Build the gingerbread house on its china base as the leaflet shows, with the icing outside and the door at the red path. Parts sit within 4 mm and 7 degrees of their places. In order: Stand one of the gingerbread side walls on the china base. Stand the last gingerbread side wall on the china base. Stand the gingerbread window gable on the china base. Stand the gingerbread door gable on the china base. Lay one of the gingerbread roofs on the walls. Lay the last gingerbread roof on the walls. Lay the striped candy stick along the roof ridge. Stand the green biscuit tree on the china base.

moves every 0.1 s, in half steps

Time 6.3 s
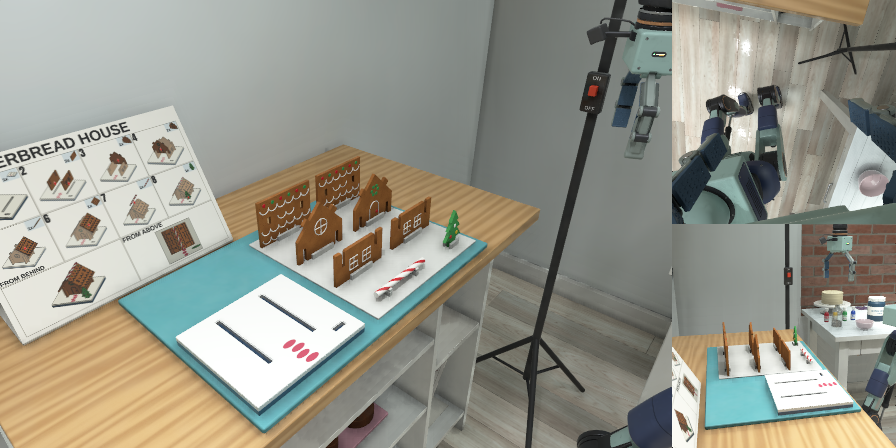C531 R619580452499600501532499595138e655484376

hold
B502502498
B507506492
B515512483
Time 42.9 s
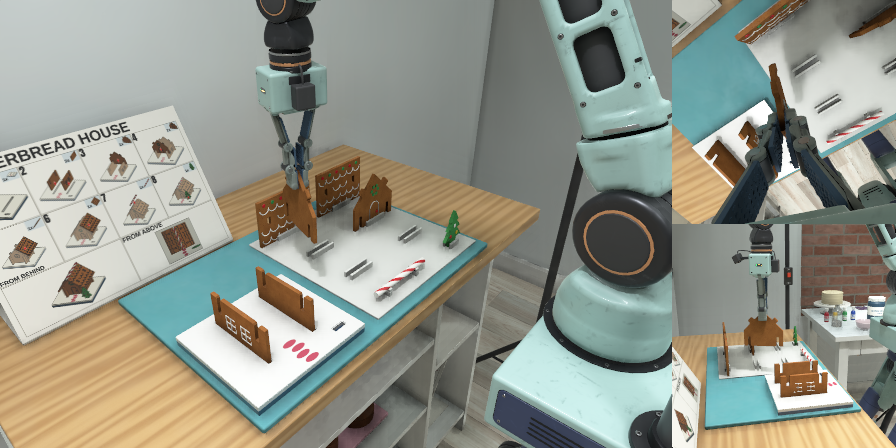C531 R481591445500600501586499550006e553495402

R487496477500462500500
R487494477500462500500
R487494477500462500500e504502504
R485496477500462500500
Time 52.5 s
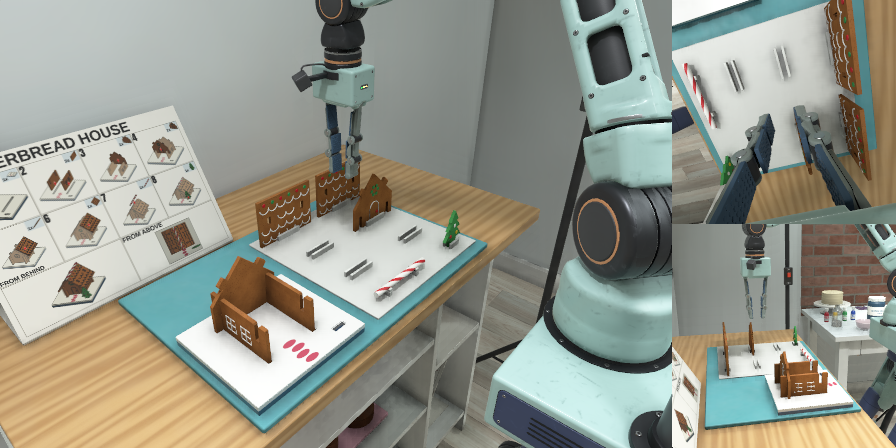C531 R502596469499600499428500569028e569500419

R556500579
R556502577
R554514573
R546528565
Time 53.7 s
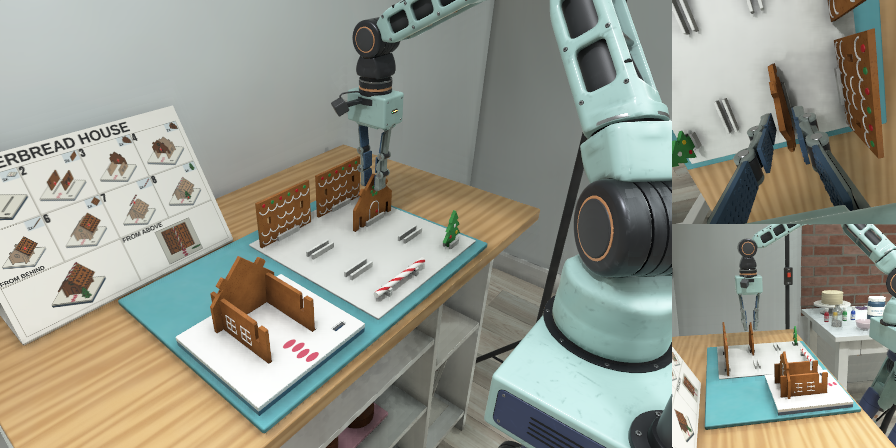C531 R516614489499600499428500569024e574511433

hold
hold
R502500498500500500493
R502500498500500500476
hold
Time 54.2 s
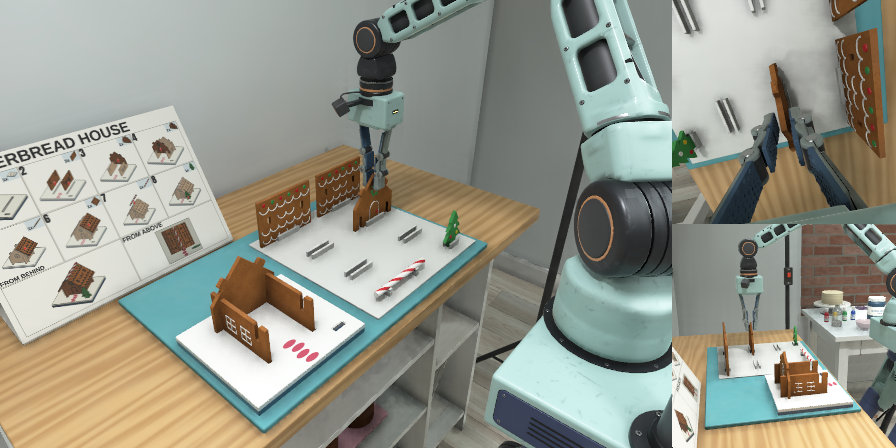C531 R516614488499600499428500569010e574510433

hold
hold
hold
hold
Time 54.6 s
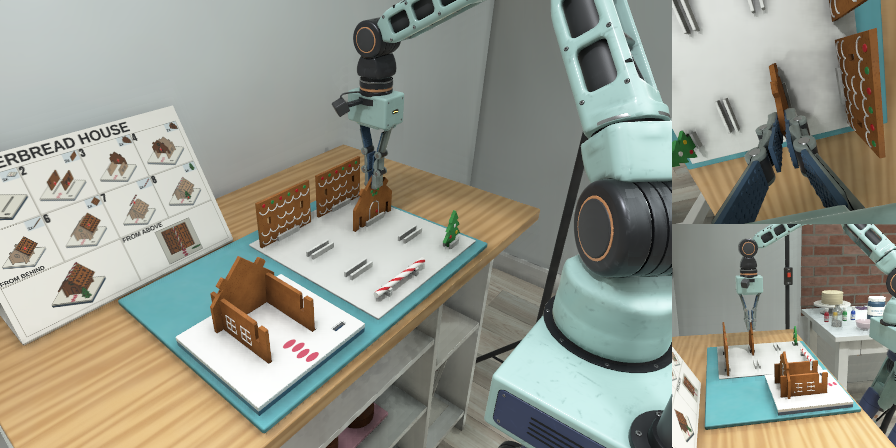C531 R516614488499600499428500569006e574510433

hold
hold
R500492500
R500482500
R500472498
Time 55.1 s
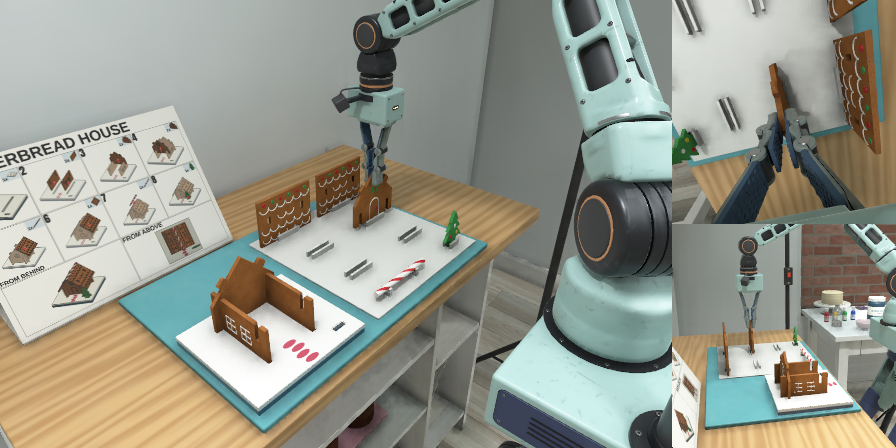C531 R516611489499600499428499569006e574510432

R502464498
R500448498
R498434494
R490436471
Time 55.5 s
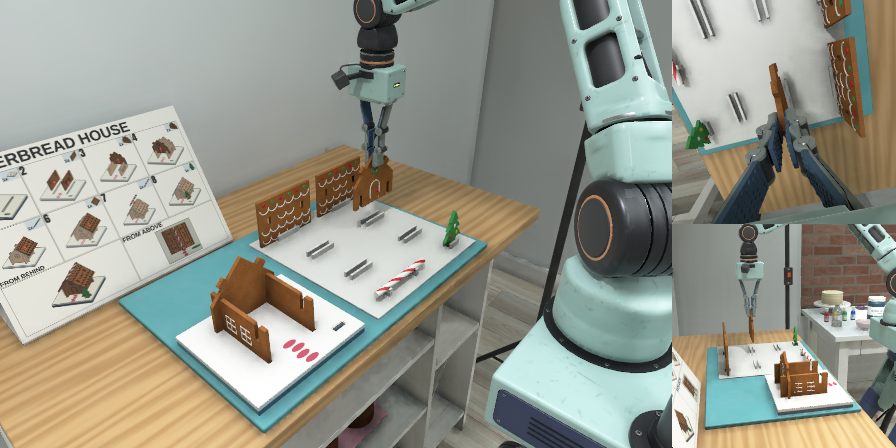C531 R516599487498600500428499569006e575506428

R479448445
R470468426
R467486418
R467492416
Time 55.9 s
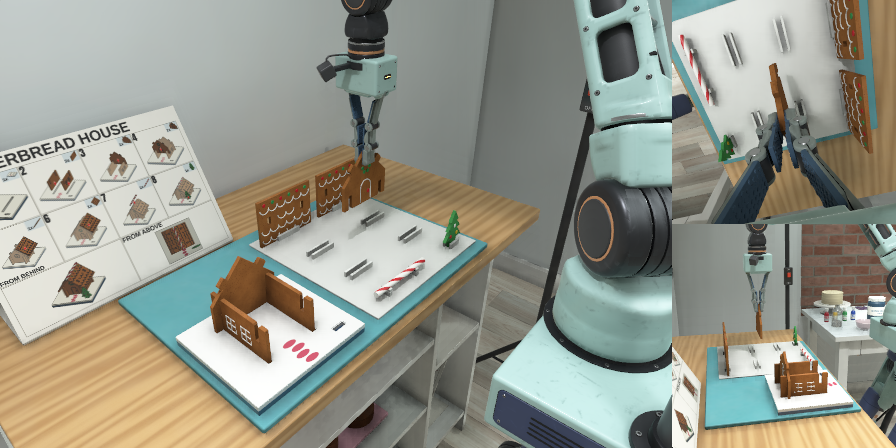C531 R510593471499600500428499569006e574499418

R465490412
R467490414
R467492416
R467494416
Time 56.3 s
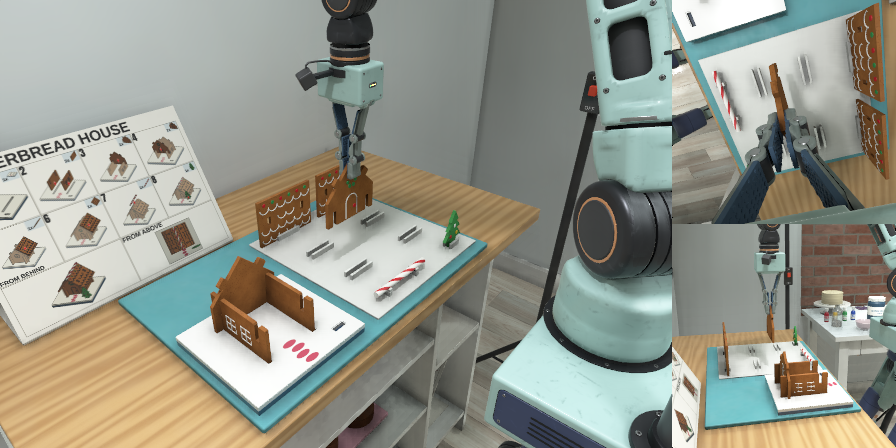C531 R502592452499600500428499569006e572493408

R467492416e496486468
R469490414
R471490416
R467490414
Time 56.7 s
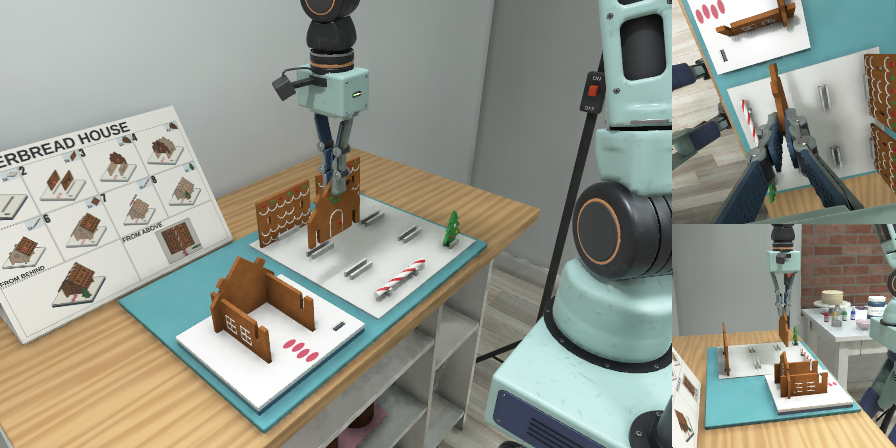C531 R496590433499600500428499569006e571490400

R465492414
R465494416
R461496418
R459500419
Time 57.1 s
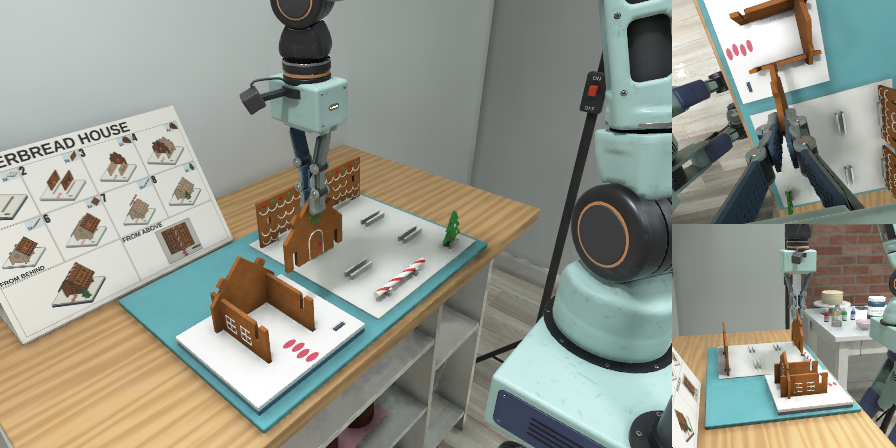C531 R487588415499600500428499569006e568488394

R457500417
R459498419
R462498426
R471502444
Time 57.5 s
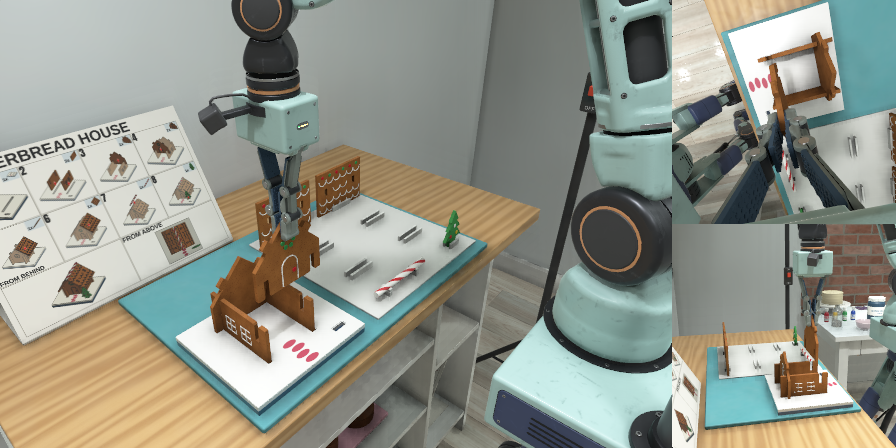C531 R479588398499600500428499569006e562489393

R478508463
R487516477
R495520490
R498522496
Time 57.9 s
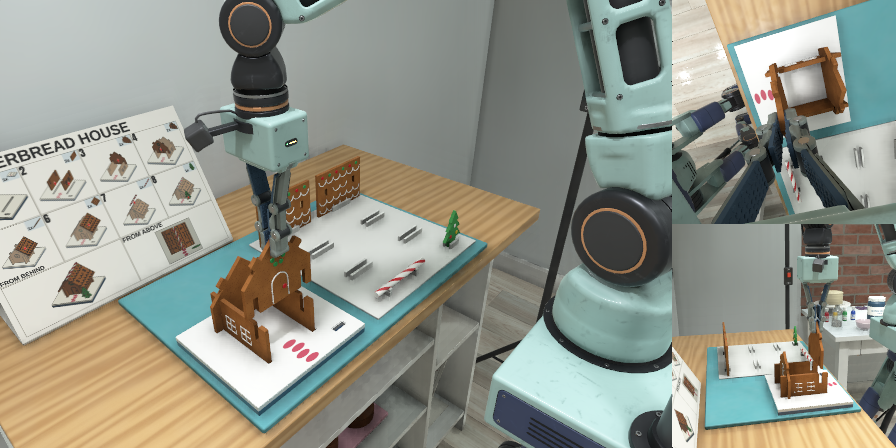C531 R476592394499600499428500569006e559490394

R500518500
R500510500
R500504500
R500500500
hold
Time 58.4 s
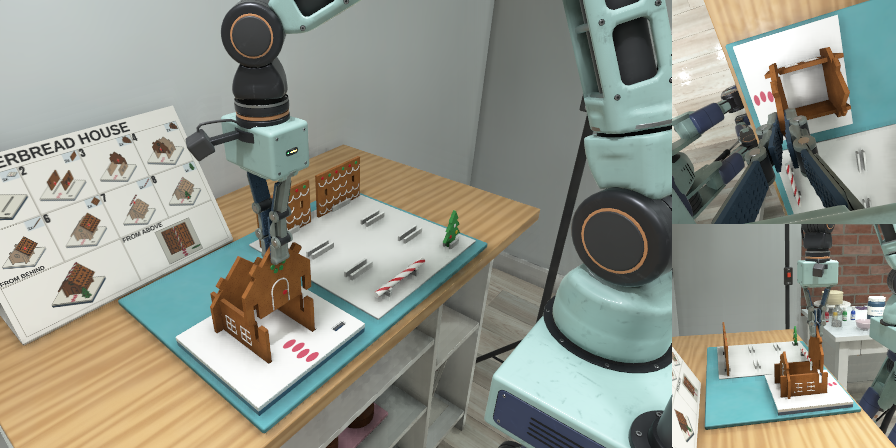C531 R476594394499600499428500569006e558491395

hold
R500504500
R502512500
R502522500
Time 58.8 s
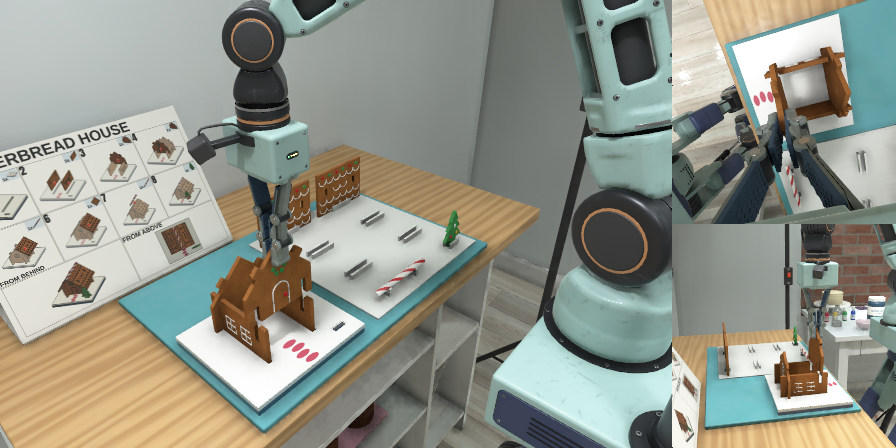C531 R477596394499600499428500569006e558491395

R502526500
R500526500
R500524500
R500520500
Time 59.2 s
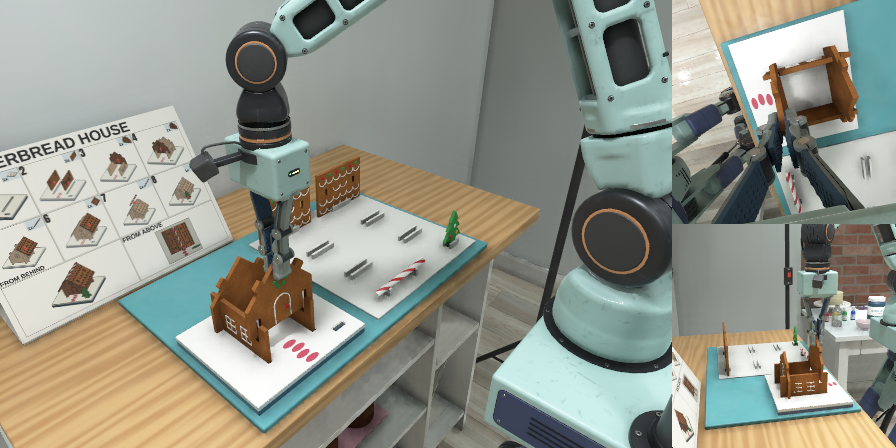C531 R477601394499600499428500569006e556492397

R500514500e495506512
R500506500
hold
hold
R500500498
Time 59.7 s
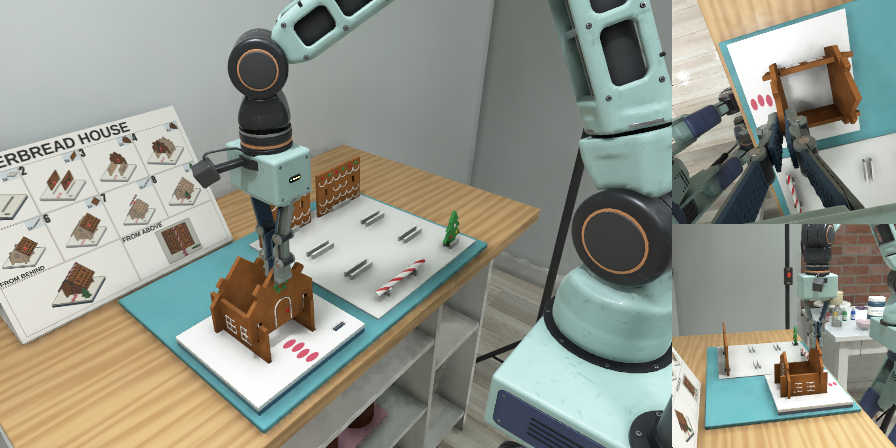C531 R477603394499600499428500569006e555493398

R498502498
R498504498
R500506500
R500506500
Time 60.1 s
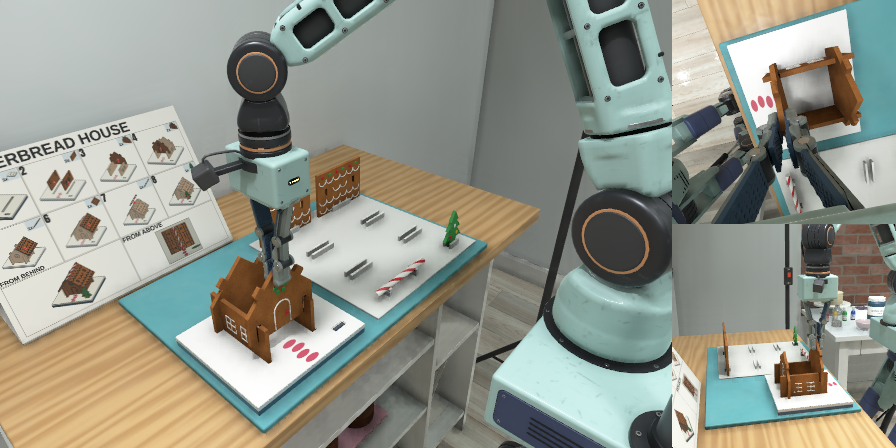C531 R477604393499600499428500569006e555493399

R500504500
hold
hold
hold
R502504498
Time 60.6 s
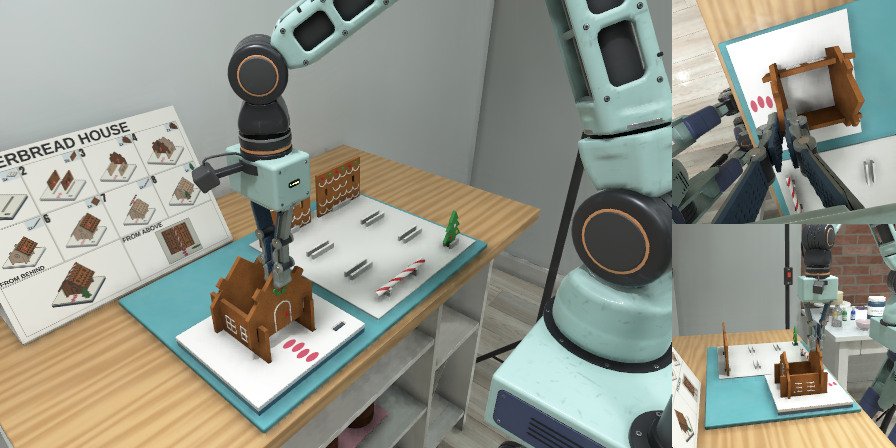C531 R477604393499600499428500569006e554493399

R502510498
R500516500
R500520500
R500518500
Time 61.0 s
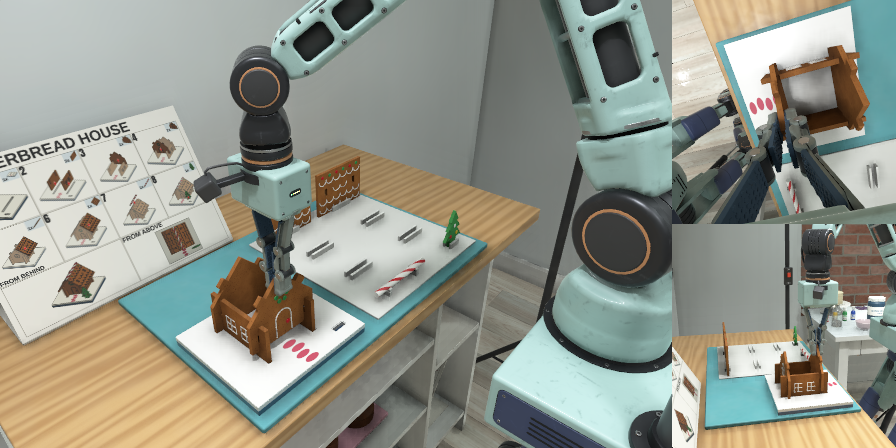C531 R477608393499600499428500569006e553494400

R500516500
R500512502
R500508502
R500506500
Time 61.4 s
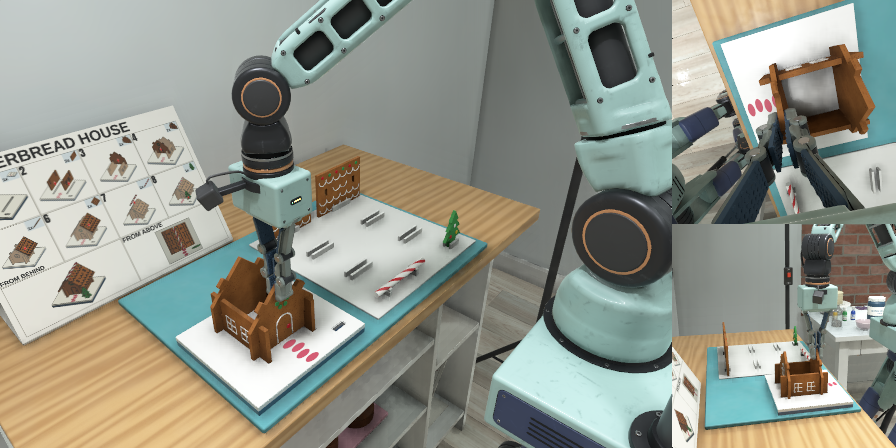C531 R477610393499600499428500569006e552495401

R500504500
hold
hold
R500500500500500500522
hold
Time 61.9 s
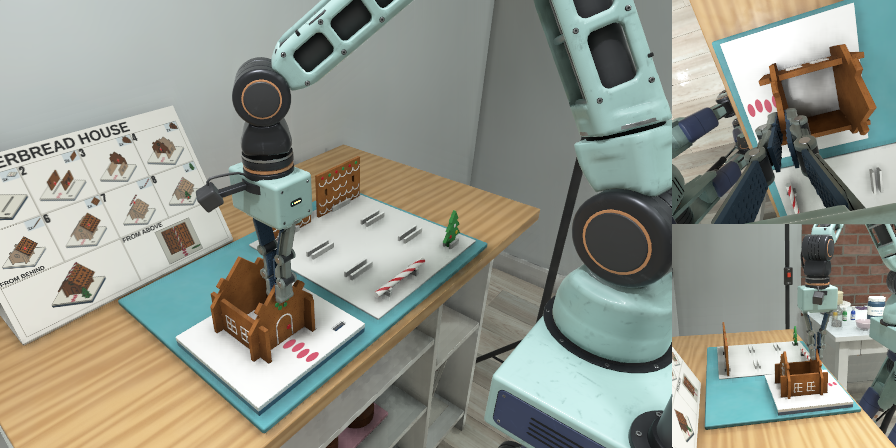C531 R477611393499600499428500569011e552495401

hold
hold
hold
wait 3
R500490500
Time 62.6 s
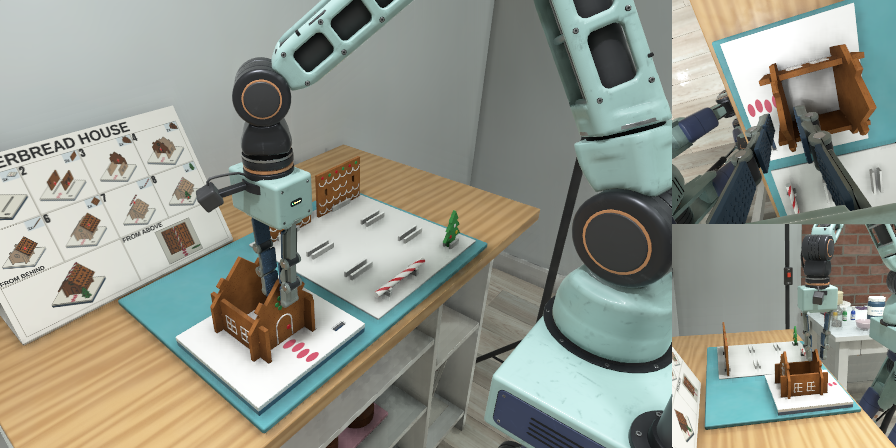C531 R477611393499600499428500569028e552495401

R500478498
R500462500
R502448504
R505440518
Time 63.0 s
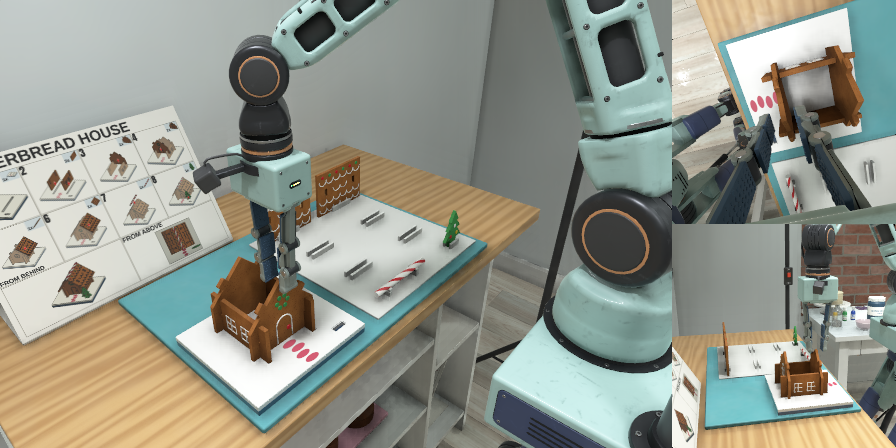C531 R477603394498600499428499569028e555493398

R510442537
R512466563
R513492583
R515502591
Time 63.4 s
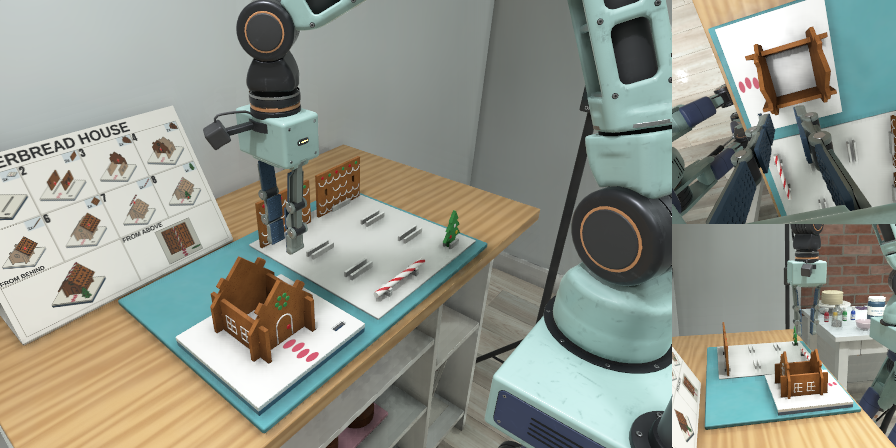C531 R479595406498600499428499569028e560491398

R519502591
R519502587
R517502589
R519504591e510518541
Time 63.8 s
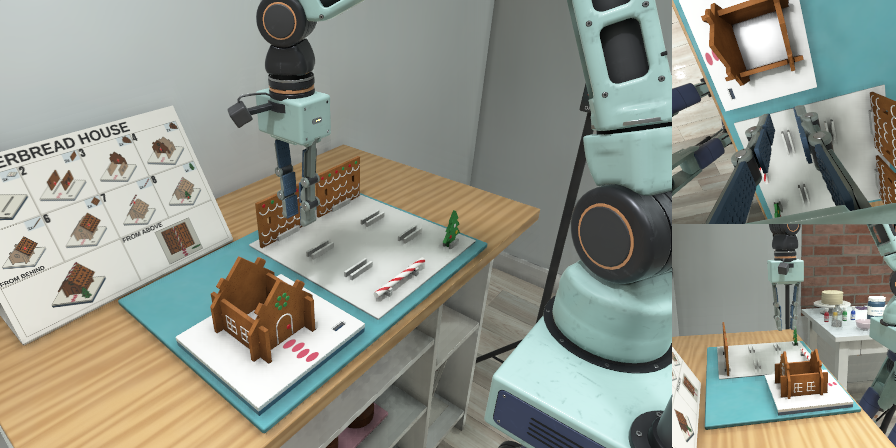C531 R483595426499600499428500569028e562494405

R519506591
R519506593
R517506589
R519504589
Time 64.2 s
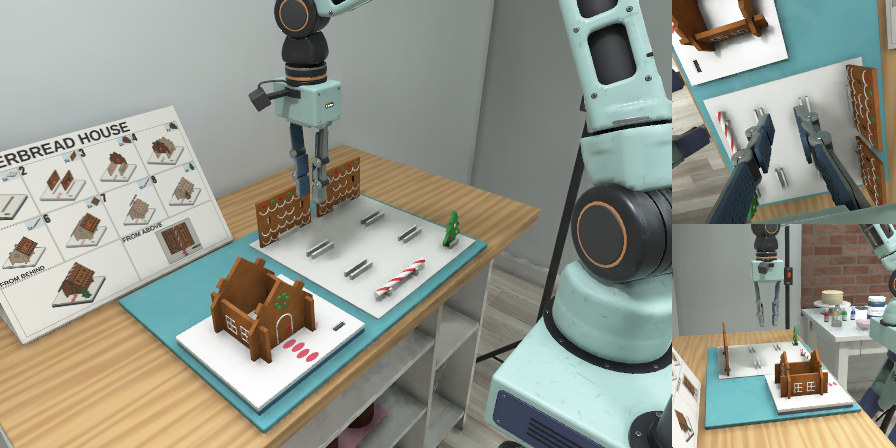C531 R487597446499600499428500569028e564498414

R517502591
R517504593
R517506595
R517504591
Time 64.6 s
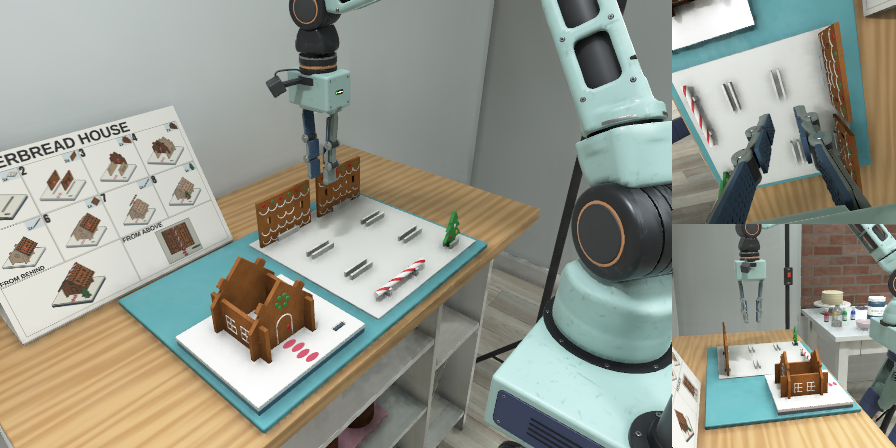C531 R491597466499600499428500569028e564505423

R517502589
R517504587
R517506587
R517506589
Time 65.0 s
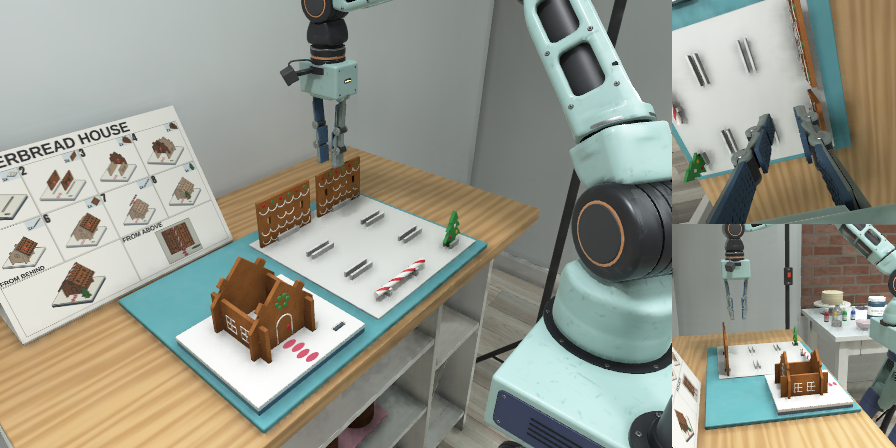C531 R494598485499600498428500569028e562513432

R517506591
R515516585
R512530573
R507546545
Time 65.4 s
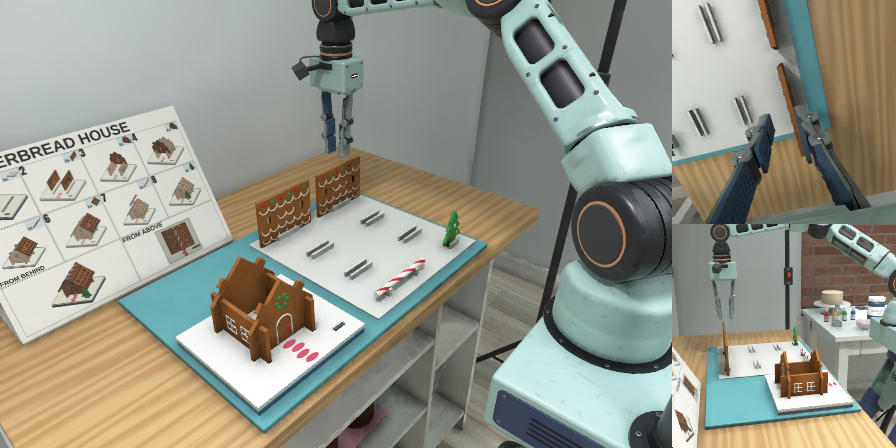C531 R498602504499600498428500569028e558526441

R503556516502500500497
R500554502
R500546502502500500497e507512510
R500536502
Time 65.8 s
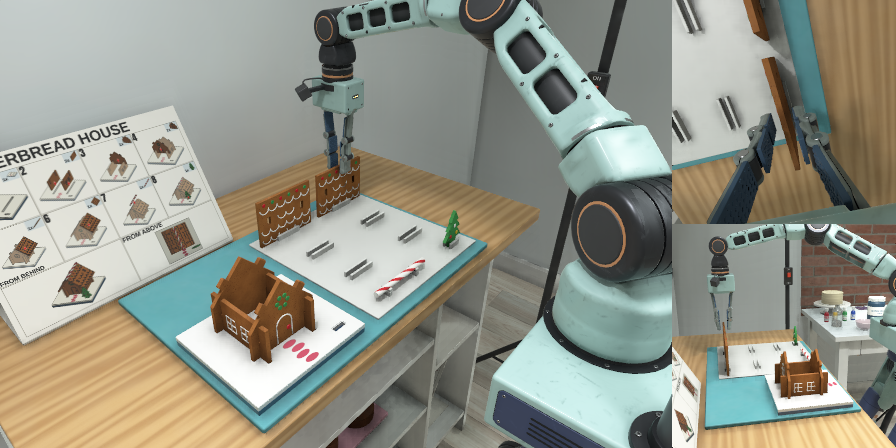C531 R498613506499600499428500569024e558530444

R500528500
R498514498
hold
hold
